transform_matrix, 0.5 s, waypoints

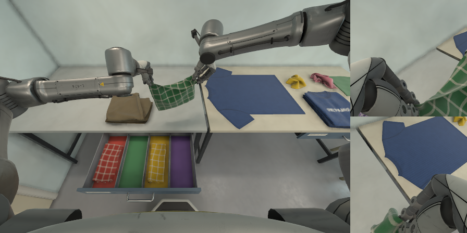R 699 -106 1147, 2 48 -88, 46 -79 -42, 0, tips 17 42 135, 27 54 136, 6 54 135, -12 51 131. L 655 122 1155, 16 -12 -98, -98 9 -17, 0, tips 17 -44 135, 25 -54 136, 6 -51 135, -11 -51 132. Base. Head 0 52. Camera 133 0 1551, 62 0 -79, 0 -100 0
right matrix: 0.890 0.456 0.019 0.699 0.392 -0.785 0.479 -0.106 0.234 -0.419 -0.877 1.147; gripper: 0.000; thumb: 0.017 0.042 0.135; index: 0.027 0.054 0.136; middle: 0.006 0.054 0.135; ring: -0.012 0.051 0.131
left matrix: -0.106 -0.981 0.163 0.655 -0.989 0.087 -0.122 0.122 0.105 -0.174 -0.979 1.155; gripper: 0.000; thumb: 0.017 -0.044 0.135; index: 0.025 -0.054 0.136; middle: 0.006 -0.051 0.135; ring: -0.011 -0.051 0.132
base: 0.000 0.000 0.000
head: -0.002 0.900

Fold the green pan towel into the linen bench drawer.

right matrix: 0.889 0.458 0.021 0.725 0.393 -0.785 0.479 -0.110 0.236 -0.417 -0.878 1.139; thumb: 0.019 0.062 0.127; index: 0.021 0.041 0.130; middle: 0.006 0.050 0.132; ring: -0.012 0.052 0.132
left matrix: -0.106 -0.980 0.166 0.695 -0.989 0.087 -0.119 0.120 0.102 -0.177 -0.979 1.149; thumb: 0.019 -0.063 0.127; index: 0.022 -0.042 0.131; middle: 0.006 -0.046 0.132
base: 0.000 -0.001 0.000
head: -0.007 0.902
